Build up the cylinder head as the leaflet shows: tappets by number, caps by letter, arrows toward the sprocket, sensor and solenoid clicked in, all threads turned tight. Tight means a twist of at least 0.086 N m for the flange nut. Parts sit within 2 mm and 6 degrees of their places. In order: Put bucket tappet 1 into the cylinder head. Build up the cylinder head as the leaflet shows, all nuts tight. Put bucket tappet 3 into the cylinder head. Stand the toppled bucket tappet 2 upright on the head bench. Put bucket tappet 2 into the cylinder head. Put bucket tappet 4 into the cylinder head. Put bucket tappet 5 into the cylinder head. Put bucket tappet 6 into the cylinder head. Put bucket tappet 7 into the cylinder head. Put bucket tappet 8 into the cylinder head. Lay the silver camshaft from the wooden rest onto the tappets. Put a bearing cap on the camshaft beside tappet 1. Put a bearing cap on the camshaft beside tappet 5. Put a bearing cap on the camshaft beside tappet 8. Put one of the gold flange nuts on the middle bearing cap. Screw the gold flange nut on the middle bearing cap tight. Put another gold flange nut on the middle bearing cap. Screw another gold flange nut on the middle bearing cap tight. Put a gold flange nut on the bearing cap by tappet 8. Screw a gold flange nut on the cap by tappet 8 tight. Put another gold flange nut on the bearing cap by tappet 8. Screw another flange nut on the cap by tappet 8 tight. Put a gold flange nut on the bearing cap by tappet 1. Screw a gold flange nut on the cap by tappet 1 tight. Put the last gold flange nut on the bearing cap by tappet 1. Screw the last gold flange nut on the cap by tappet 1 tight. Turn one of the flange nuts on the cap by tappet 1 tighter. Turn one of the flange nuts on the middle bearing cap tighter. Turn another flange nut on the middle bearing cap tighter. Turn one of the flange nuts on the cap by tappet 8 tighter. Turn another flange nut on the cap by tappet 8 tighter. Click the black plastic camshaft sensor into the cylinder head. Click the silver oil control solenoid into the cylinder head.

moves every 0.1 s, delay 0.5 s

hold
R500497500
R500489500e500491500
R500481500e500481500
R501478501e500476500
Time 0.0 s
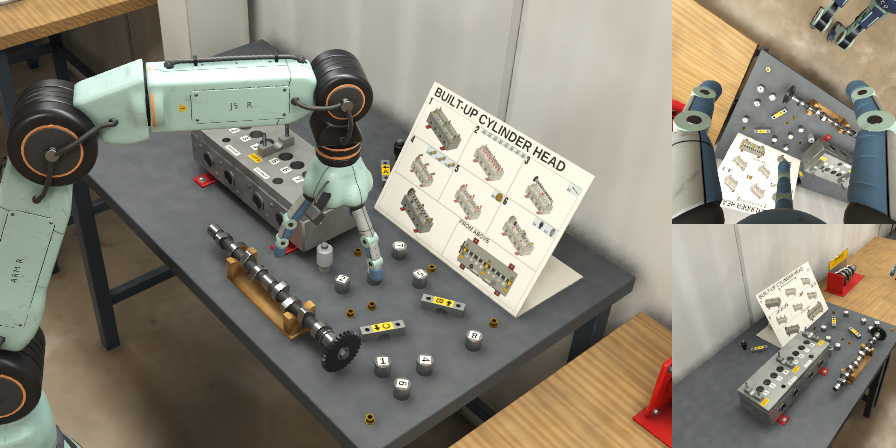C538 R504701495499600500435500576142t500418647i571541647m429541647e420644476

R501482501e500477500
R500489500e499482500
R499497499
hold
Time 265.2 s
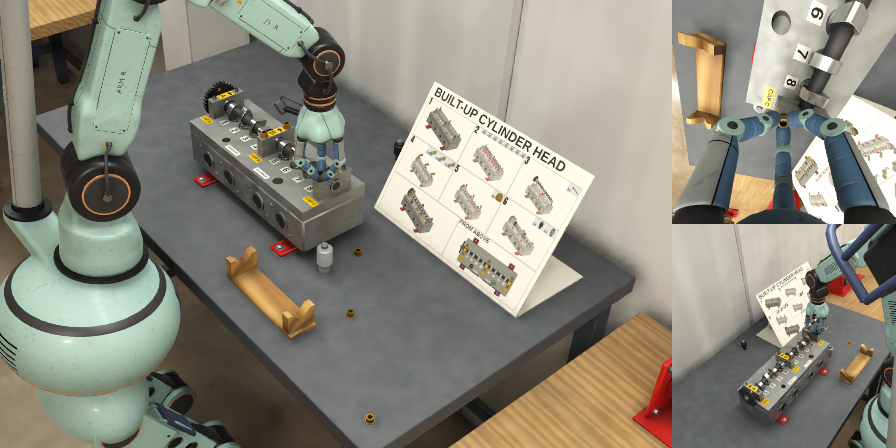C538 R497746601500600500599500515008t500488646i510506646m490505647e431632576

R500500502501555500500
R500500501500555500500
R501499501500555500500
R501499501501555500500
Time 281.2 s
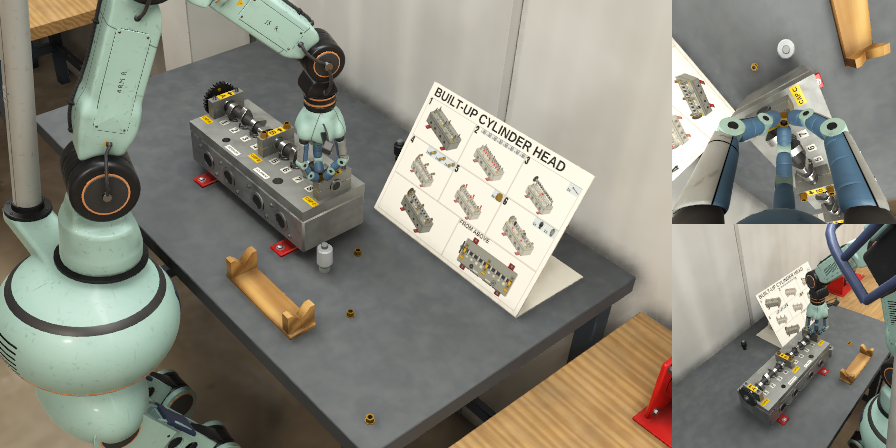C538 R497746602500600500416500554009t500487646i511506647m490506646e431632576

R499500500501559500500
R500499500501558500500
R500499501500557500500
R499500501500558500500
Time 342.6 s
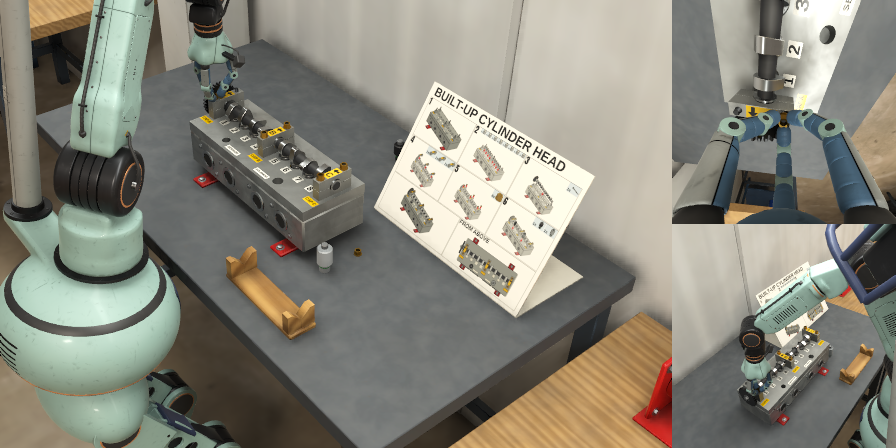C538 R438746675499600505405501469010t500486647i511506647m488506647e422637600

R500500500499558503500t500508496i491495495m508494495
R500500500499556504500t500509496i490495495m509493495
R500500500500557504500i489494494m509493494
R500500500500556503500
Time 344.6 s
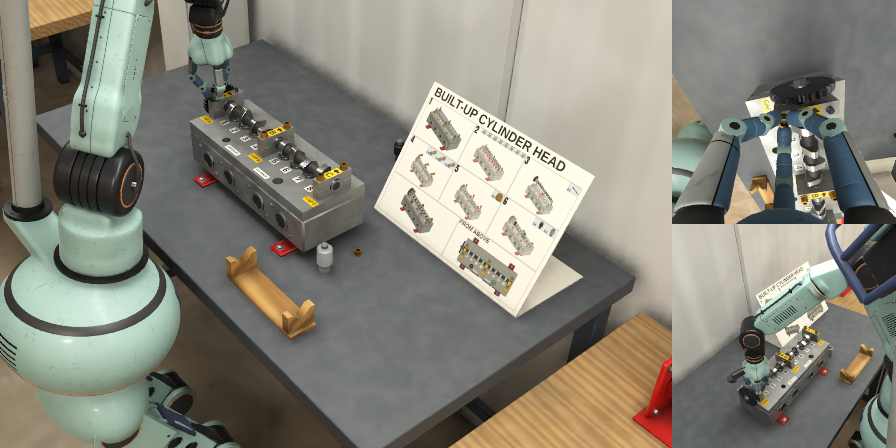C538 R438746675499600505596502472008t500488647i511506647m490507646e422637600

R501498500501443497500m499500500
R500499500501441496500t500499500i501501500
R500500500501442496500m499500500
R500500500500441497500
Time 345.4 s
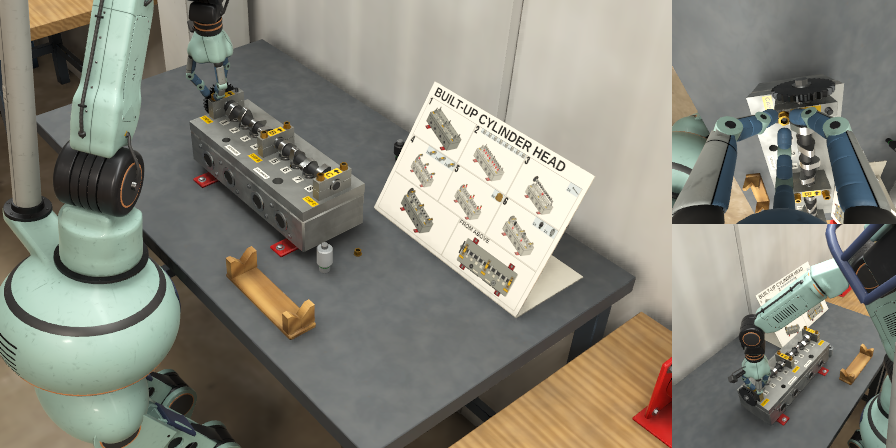C538 R438745675499600506597499523016t500484647i514508647m486508646e422636599

R500500500501442497500
R500500500500443497500
R500500500500441496500
R500500500500442496500
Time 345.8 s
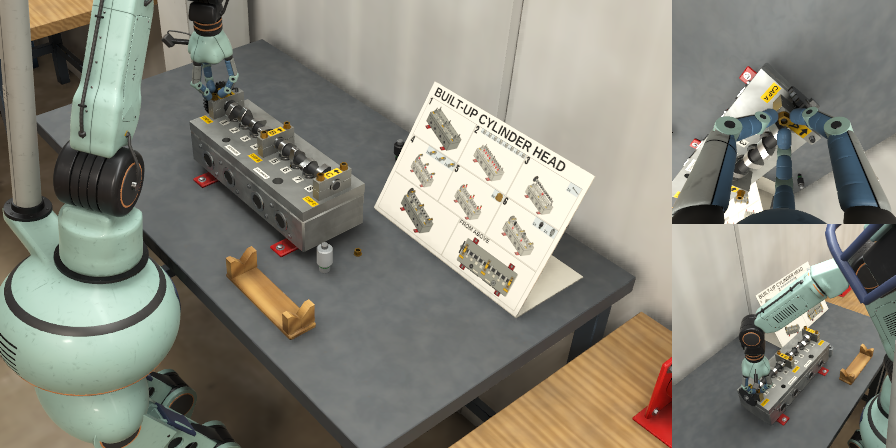C538 R438745675499600505543496590017t500483647i515508647m486509646e422637600

R500500500500442497500
R500501500501442497500
R500502500501442497500t500506500i495497500m503498501
R500503500500442496500
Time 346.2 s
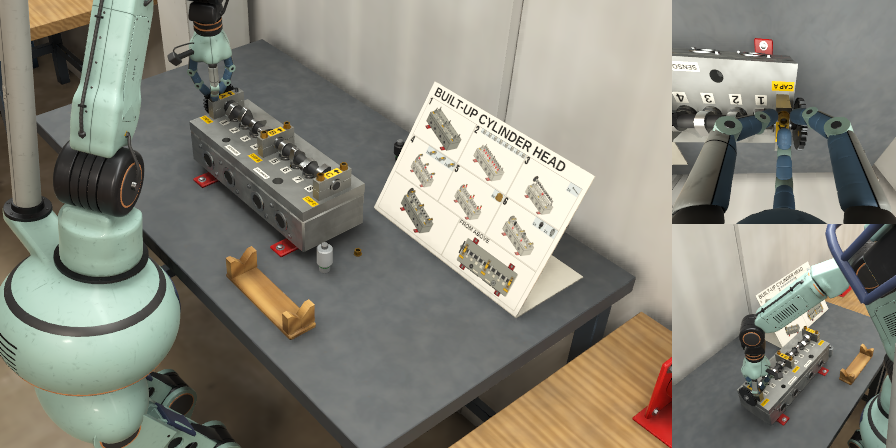C538 R438745675499600505458495591017t500483647i515508647m486509646e422637599

R500503500500446496500t500506499i495497499m504498500
R500502500501466498500t500500499i494497499m505497499
Rt500503499i498499499m502499499
R499500500500498500500t500506497i494496497m505497497
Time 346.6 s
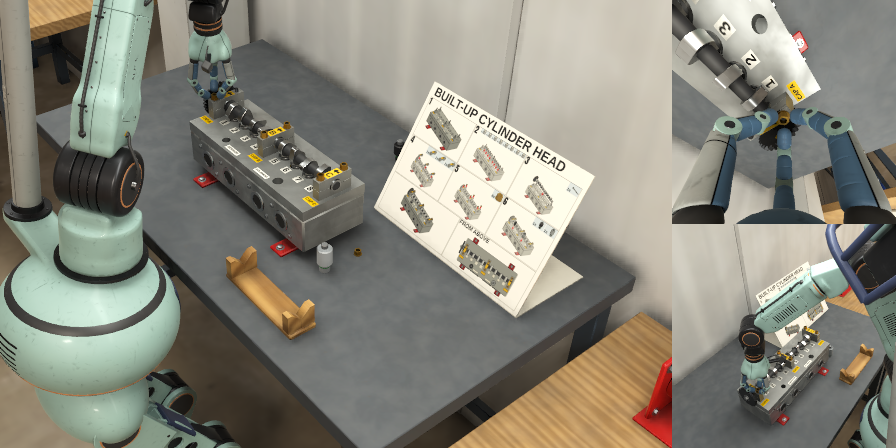C538 R438745675499600505403497525017t500483647i515508647m486509646e422637600

Rt500510496i491494494m509495495
R500501500500504500500t500512495i488493493m512494494
R500500500500525502500m511494494
R500500500500546503500
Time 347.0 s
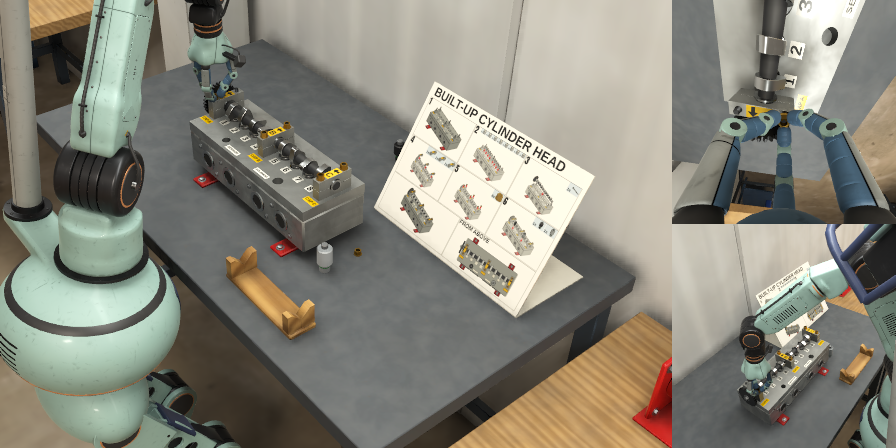C538 R438746675499600505407501463010t500486647i511506647m488507647e422637600

R500500500499554503500
R499500500499557503500t500510495i489493493
R499500500499557504500
R500500500500558504500
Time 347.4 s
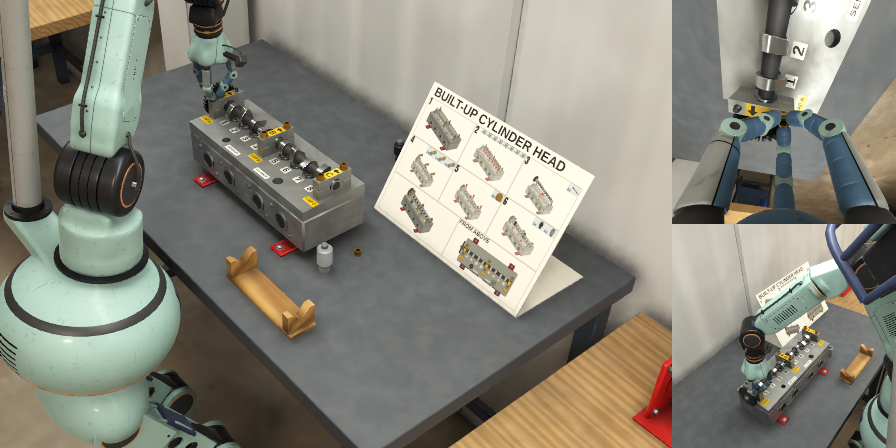C538 R438746675499600505405501470008t500488647i510506647m489506646e422637600

R500500500500556503500
R500500500499558503500
R500500500499557504500
R500500500500557504500
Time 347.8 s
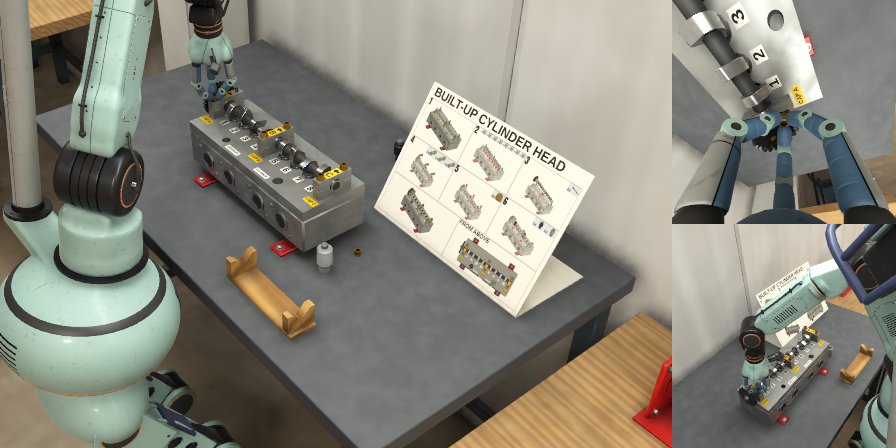C538 R438746675499600505413497550008t500488647i510506647m489507646e422637600

R500500500500557503500
R500500500500557503500
R500500500500558504500
R500500500499556504500
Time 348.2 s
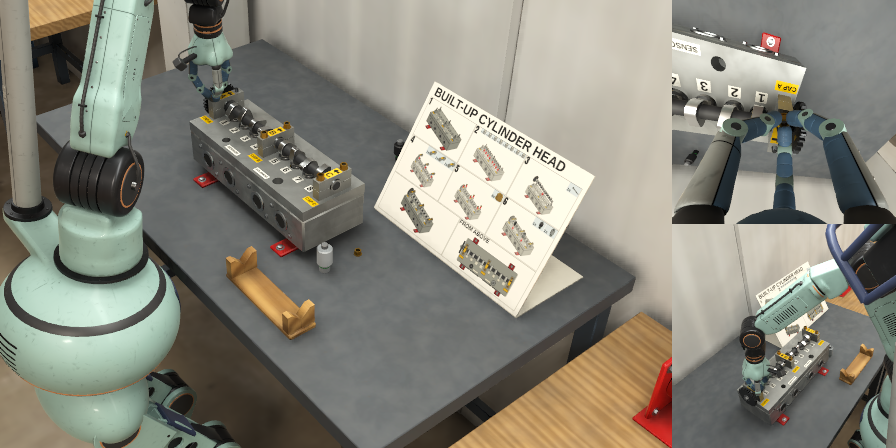C538 R438746675499600505493495600008t500489647i510506647m490507646e422637600

R500500500499557503500m509492494
R500500500500557503500
R500500500500557503500
R500500500500557503500t500507497i490495495m507494496
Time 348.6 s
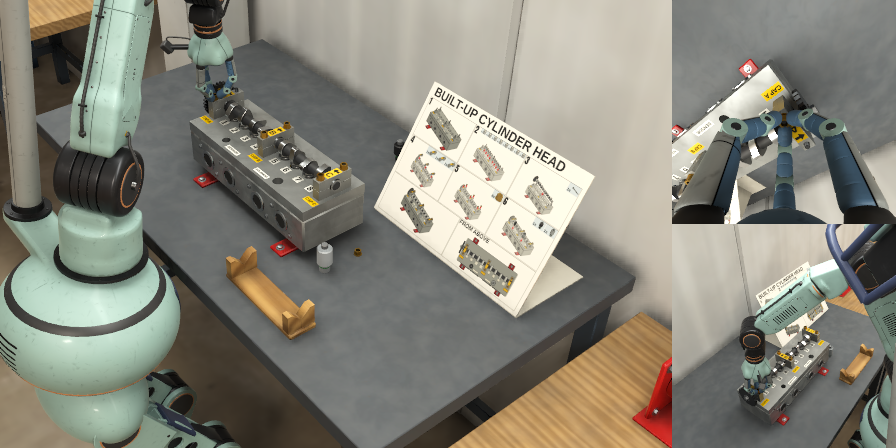C538 R438746675499600505564496577008t500489647i511506647m490507646e422637600

R500500500500557503500t500503499i497498499m502498499
R500500499500550503500t500499500i501501500m499501500
R500498500500508501500t500497500i503502500m497502500
R500497500500464498500t500496499i504503499m496502500
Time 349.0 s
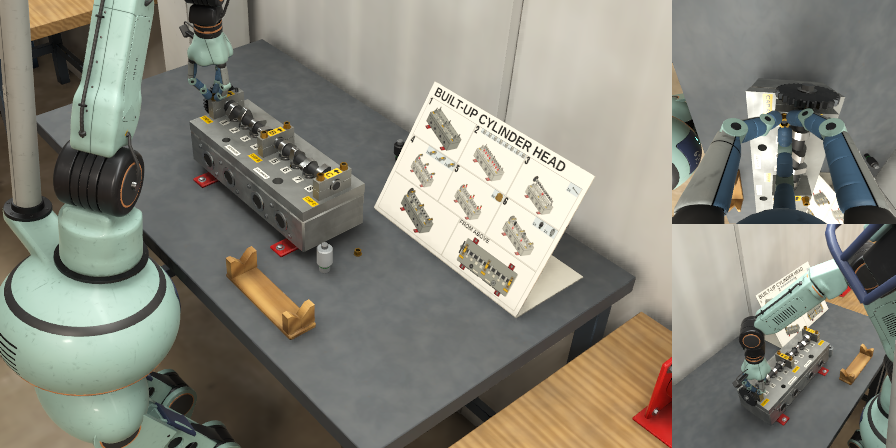C538 R438746675499600505600501500008t500489647i511506647m490507646e422637600

R500497500500445497500
R500498500500442497500t500497500i502501500m498500500
R500499500501441497500
R500500500501443497500t500499500
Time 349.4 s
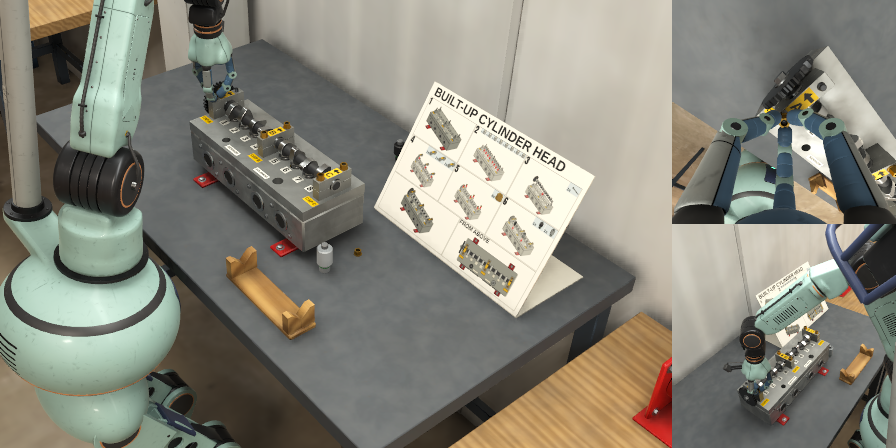C538 R438746675499600505579504438012t500486648i513507647m489508646e422637600

R500500500501441496500i499500500
R500500500500443496500
R500500500500443497500
R500500500500442497500
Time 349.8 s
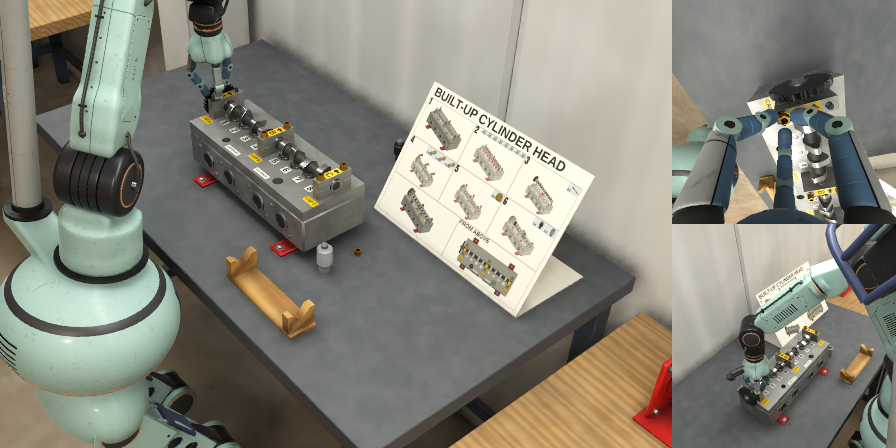C538 R438745675499600505598500519018t500483647i516508647m486509646e422637600

R500500500501442497500
R500500500501442497500
R500500500501441496500
R500500500500442496500
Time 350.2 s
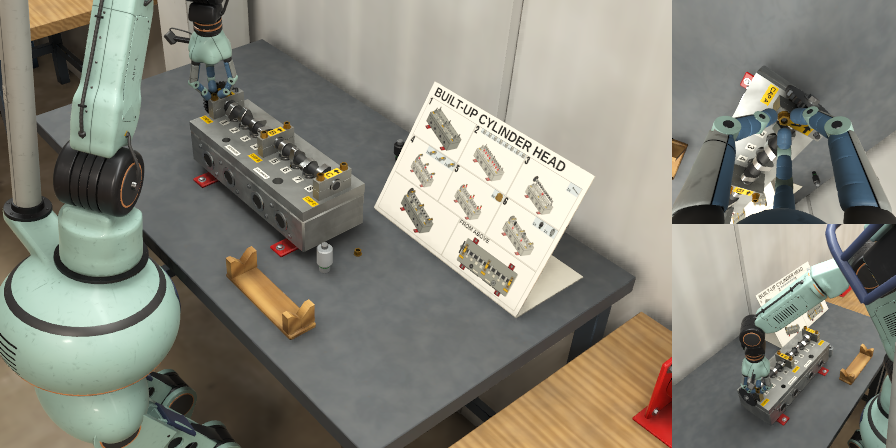C538 R438745675499600505557496582018t500483647i515508647m486509646e422637600

R500500500500442496500
R500501500501443497500
R500501500501443497500
R500501500500442496500t500505500i495497500m503497501
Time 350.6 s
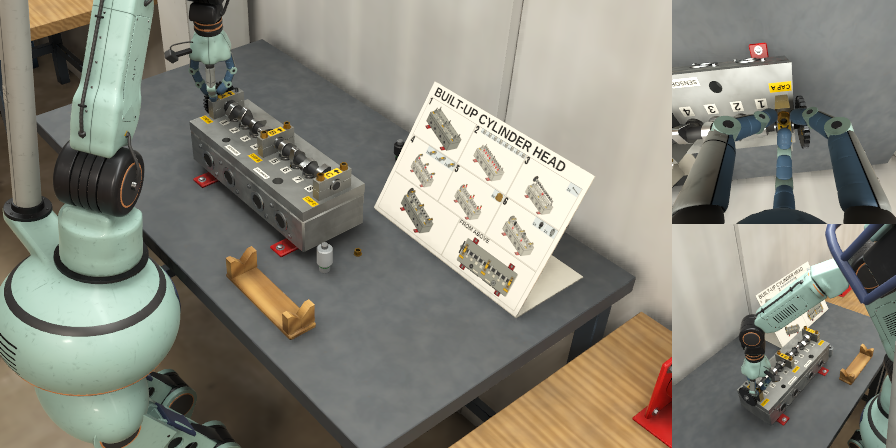C538 R438745675499600505472494596018t500483647i515508647m486509646e422637599

R500503500500442496500
R500504500501445497500t500506500i495497500m504497500
R500502500501466498500t500501499i495497499m506497499
R500500500500488499500t500503499i496498498m504498498
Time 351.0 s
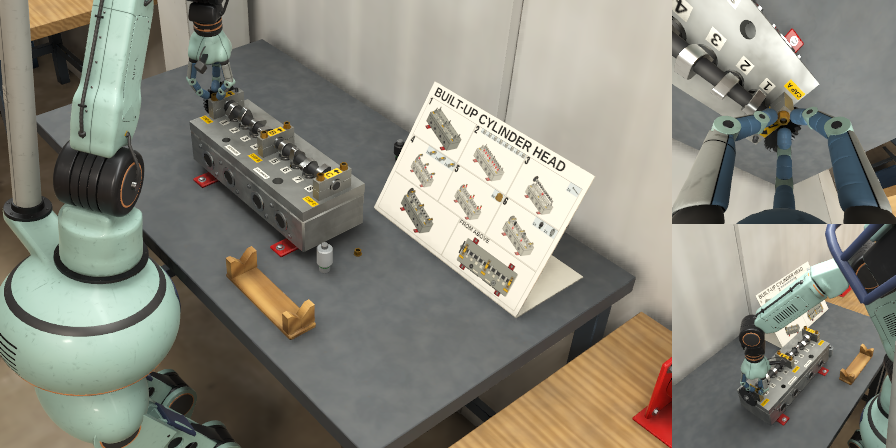C538 R438745675499600505408497539018t500483647i515508647m486509646e422637600

Rt500506496i492495495m508496495
Rt500510495i489493493m512494493
R500500500500504500500i489493493
R500500500500522501500
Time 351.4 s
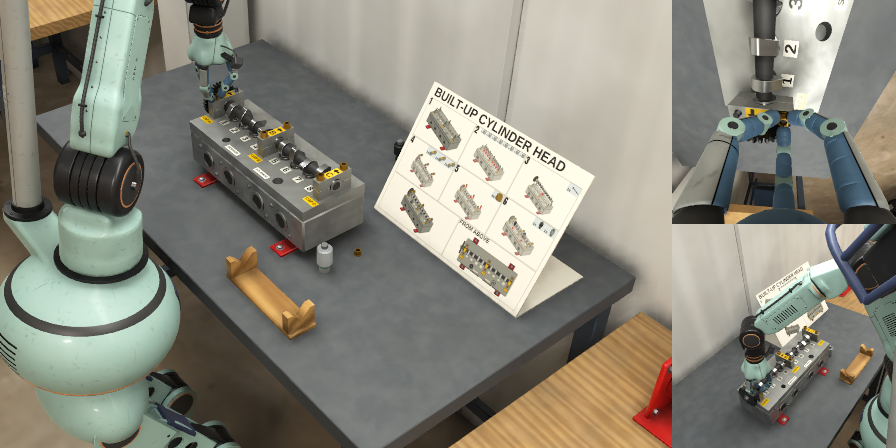C538 R438746675499600505408501460011t500487647i511507647m488506647e422637600

R500500500500542503500
R500499500500551503500
R500499500499552503500
R500500500499554503500
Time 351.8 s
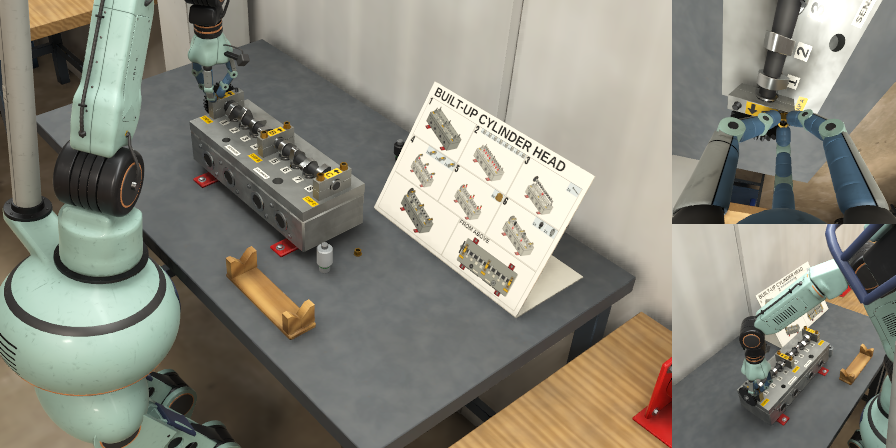C538 R438746675499600505409501458008t500487646i510506647m489506647e422637600

R500500500500554503500
R500500500500553503500
R500500499499553504500
R500500499499552504500
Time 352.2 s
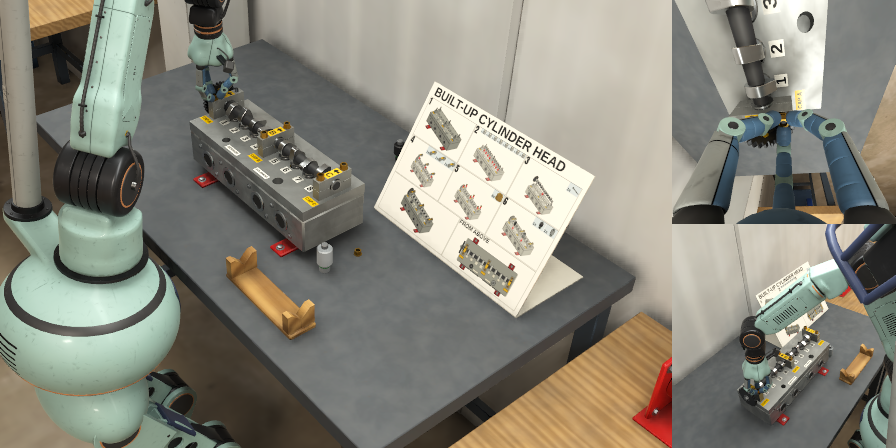C538 R438746675499600505402498517008t500487646i510506647m489506647e422637600

R500500500500552503500
R500499500500553503500
R500499499499553503500
R500500499499552503500
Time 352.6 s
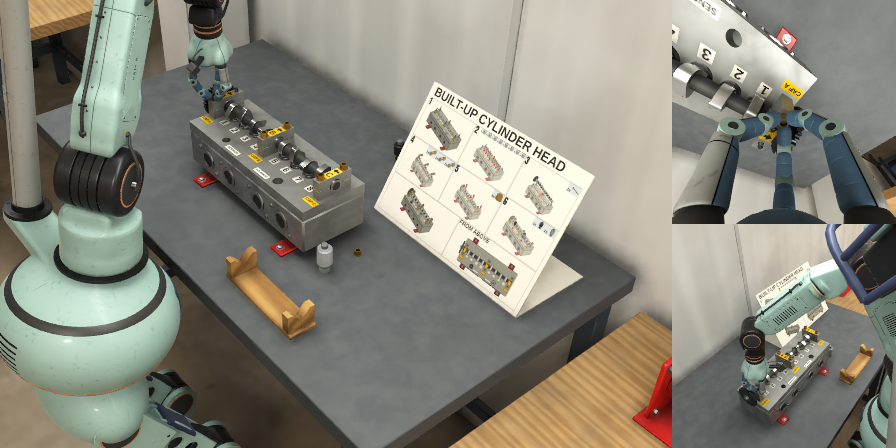C538 R438746675499600505446495584008t500488646i510506647m490506647e422637600

R499500500500552503500i488493493m510492494
R499499500500553503500
R500500500500554503500
R500500500500553503500
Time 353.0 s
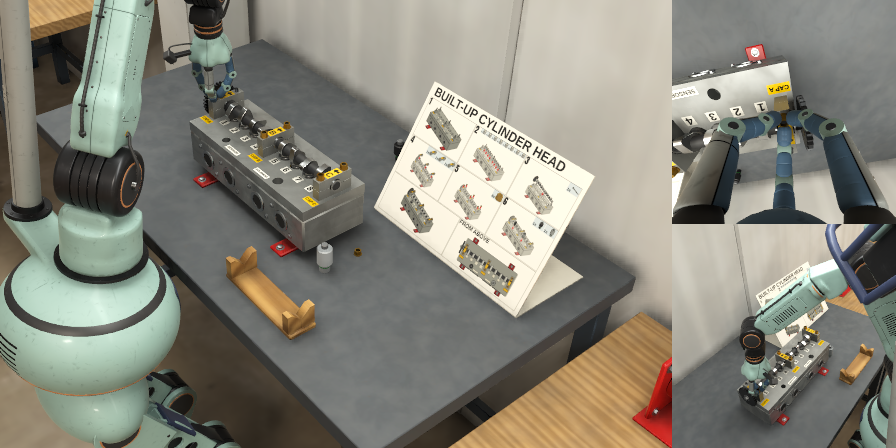C538 R438746675499600505524495597008t500488646i511506647m490507647e422637600

R500499499500549503500
R500500500500530502500
R499500500500510501500t500508497i487495493m509492494
hold
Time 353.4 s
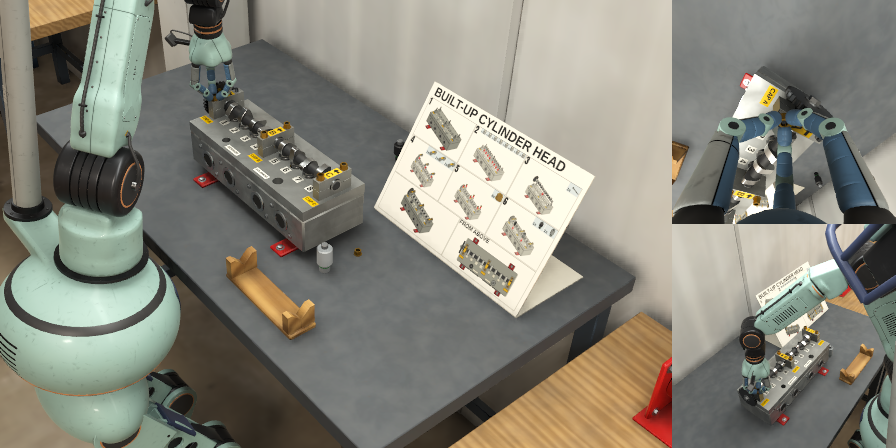C538 R438746675499600505586498550008t500488646i511505647m490507647e422637600

hold
Rt500504498i493498497m504495497
Rt500500499i500499500m501500500
Rt500498500i502501500m498501500
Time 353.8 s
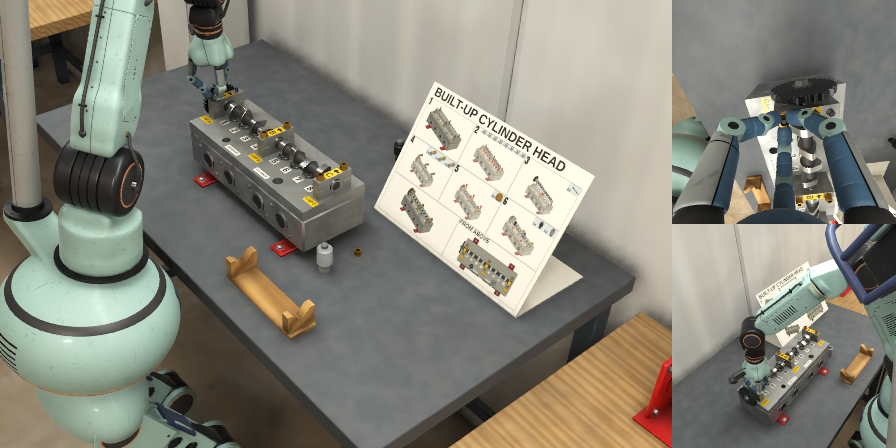C538 R438746675499600505600501495008t500488646i511505647m490507647e422637600

R500500500t500496500i504502500m496502500
R500500500t500496500
Rt500498500
Rt500499500i501501500
Ri500501500m499500500
R501494499t500497500i502503499m497501500
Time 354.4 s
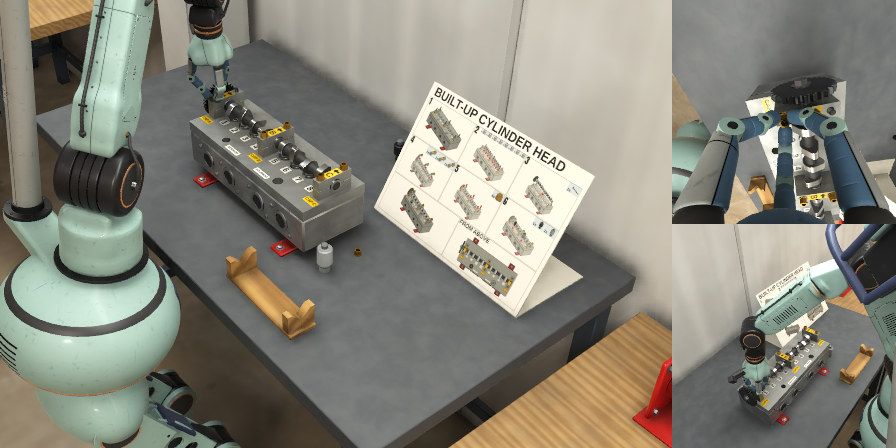C538 R438746675499600505600501495013t500486647i514506647m488508647e422637600

R503484496
R512477487500496500500t500497500
R526475474499488500500i501501500
R536476464499480499500m499500500
R540478459499474498500
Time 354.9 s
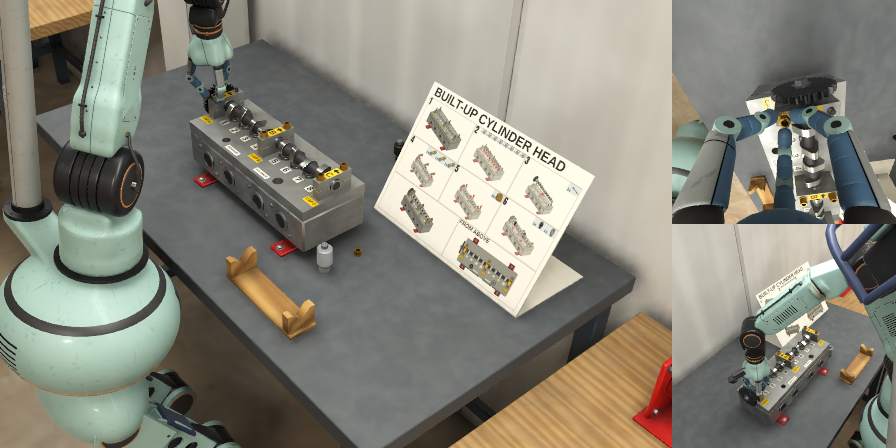C538 R438746675499600505600501495018t500483646i515508647m486509647e422637600

R540481457499468498500
R541484457498464498500
R542487457498462497500
R542489456499459497500
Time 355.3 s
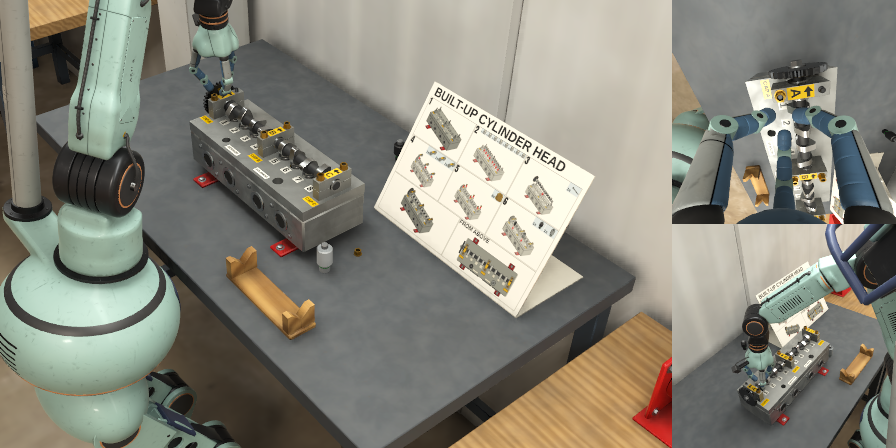C538 R446736667498600505600501508024t500480647i517510646m483510647e422633589

R542492456499458497500
R542496456499458497500
R543500457500458497500
R543504456500459497500
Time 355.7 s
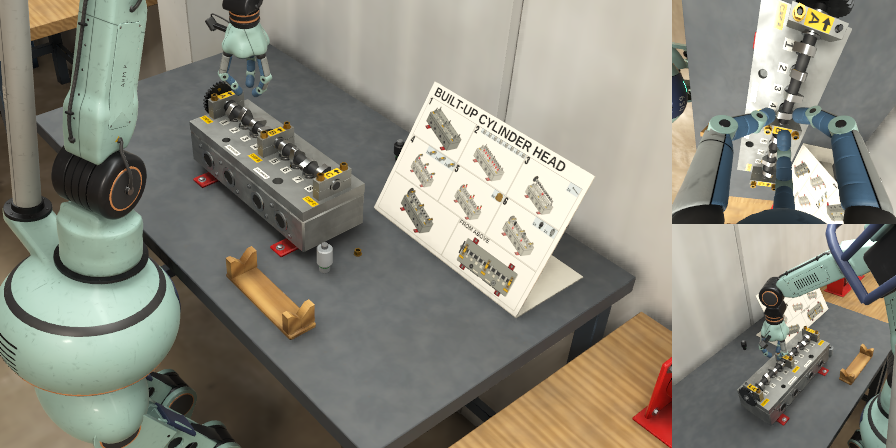C538 R464728649498600504584499554024t500480646i517510646m483510647e421630579

R542510457500462497500
R541517457500464498500
R539526460500469498500
R536534464500474498500
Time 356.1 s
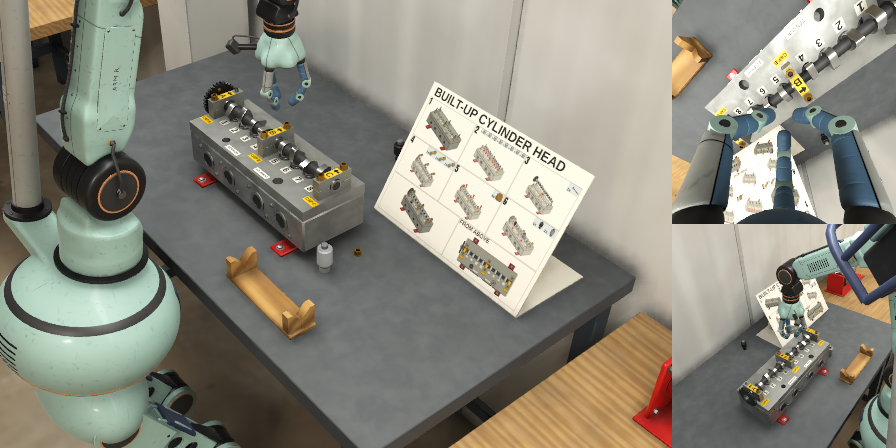C538 R482725630499600504536496593024t500480646i517510646m483510647e421629575

R531543468499481499500
R525549474499488499500
R520556481500493499500
R513560487
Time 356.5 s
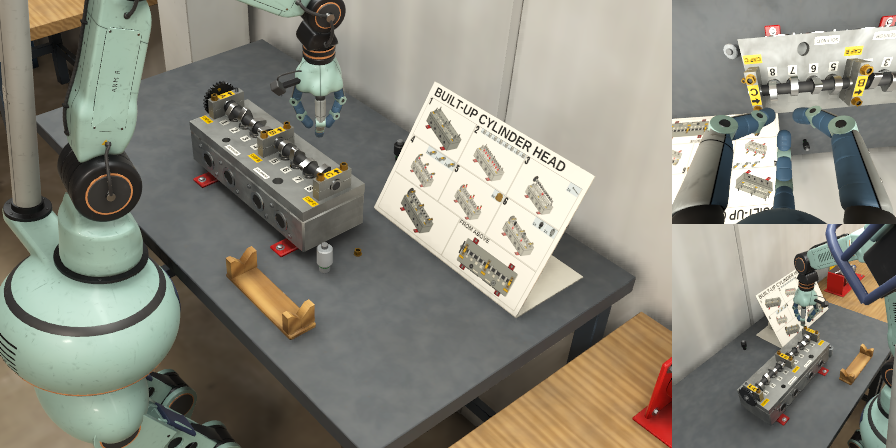C538 R500731611498600506480494598024t500480646i517510646m483510647e430632576

R508562491499500499500
R504558496
R501550500
R499537501
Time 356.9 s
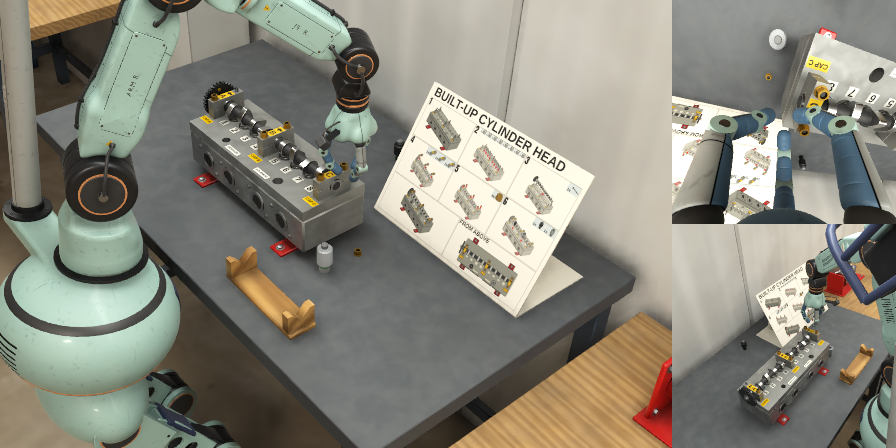C538 R513750599497600506456493589024t500480646i517510646m483510647e447639578

R499521500
R499509500
R500502500
hold
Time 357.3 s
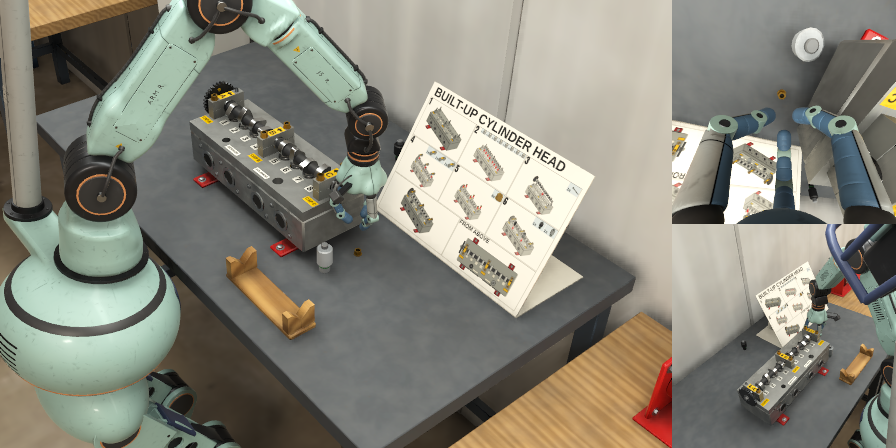C538 R516775595497600506455494589024t500480646i517510646m483510647e461649581

hold
R500507500t500502499i498499499m503498499
R500514501t500505498i493496497m507496497
R500515501t500502499i498499499m502499499
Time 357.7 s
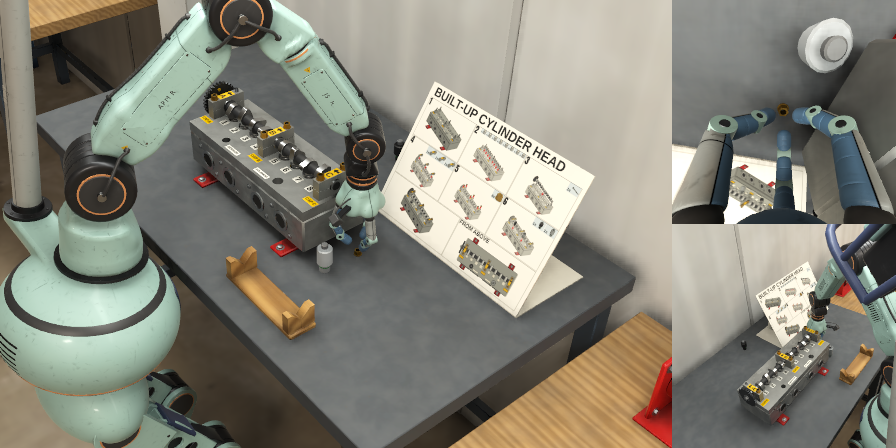C538 R516783596498600506455494589024t500480646i517510646m483510647e464652582

R500512500t500504499i496497498m505497498
Rt500497502i503502502m497502502
R500502500t500501500i499499500m502499500
Rt500498501i503502502m496502502
